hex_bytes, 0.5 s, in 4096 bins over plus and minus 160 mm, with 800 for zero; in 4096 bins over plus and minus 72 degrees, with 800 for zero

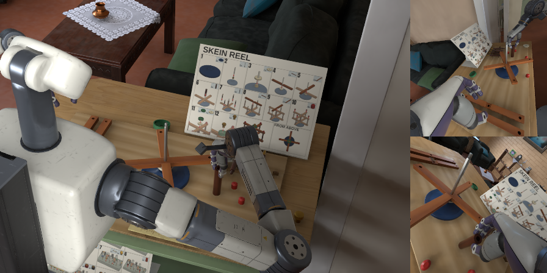R 103 1103 1184, 0 100 0, -25 0 97, 16, tips 15 31 124, 24 64 125, 6 60 125, -10 40 62, -21 40 56. L -359 997 1344, 16 94 -31, -88 0 -47, 35, tips 15 -22 124, 24 -72 125, 6 -72 126, -10 -40 66, -21 -39 60. Base. Camera 1928, 4 64 77, 100 -6 0

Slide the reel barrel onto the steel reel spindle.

8BF8BE516800800800FDC80180F7FF8007F37FB8047F380180280F7CA7F480A7DD800800800800800800A25800800800800800800800800800800800800800800800800800800
